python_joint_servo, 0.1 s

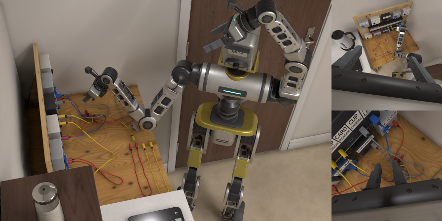R joints 17 23 74 121 -21 -111 3, 125 -650 179, -5 -57 -82, -100 9 -1, 26. L joints 155 1 -85 37 -22 93 -25, 273 -103 735, 4 -75 -67, -99 6 -12, 110. Torso joints 473. Base. Camera 1516 1 1646, -69 -14 -71, -24 97 5
right.servo_j([0.291, 0.395, 1.298, 2.119, -0.365, -1.940, 0.052])
right.gripper.move(0.026)
left.servo_j([2.707, 0.011, -1.490, 0.644, -0.383, 1.621, -0.433])
left.gripper.move(0.110)
torso.move(0.473)
base.move(0.000, 0.000, 0.000)

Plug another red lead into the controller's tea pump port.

right.servo_j([0.442, 0.288, 1.303, 2.080, -0.640, -1.853, 0.142])
left.servo_j([2.707, 0.013, -1.490, 0.650, -0.383, 1.617, -0.432])
